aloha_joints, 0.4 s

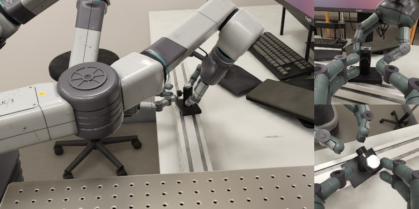R joints 118 -10 -77 41 117 -96 -20, 695 156 109, -42 40 -82, 32 91 28, 41, tips 0 -30 145, 12 28 146, -12 28 146. L joints 150 9 -135 131 -152 108 53, 635 151 112, 97 23 0, 23 -97 0, 25, tips 0 23 145, 12 -19 146, -12 -19 146. Torso joints 45. Camera 588 -795 615, 1 87 -49, 100 -4 -4
[2.623, 0.160, -2.364, 2.292, -2.647, 1.882, 0.930, 0.20, 0.000, 0.023, 0.145, 0.012, -0.019, 0.146, -0.012, -0.019, 0.146, 2.061, -0.167, -1.345, 0.718, 2.042, -1.670, -0.353, 0.32, 0.000, -0.030, 0.145, 0.012, 0.028, 0.146, -0.012, 0.028, 0.146, 0.045]

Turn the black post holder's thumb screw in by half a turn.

[2.628, 0.161, -2.374, 2.310, -2.667, 1.877, 0.939, 0.18, 0.000, 0.021, 0.145, 0.012, -0.018, 0.146, -0.012, -0.018, 0.146, 2.060, -0.151, -1.404, 0.770, 2.087, -1.621, -0.340, 0.33, 0.000, -0.030, 0.145, 0.012, 0.028, 0.146, -0.012, 0.028, 0.146, 0.044]
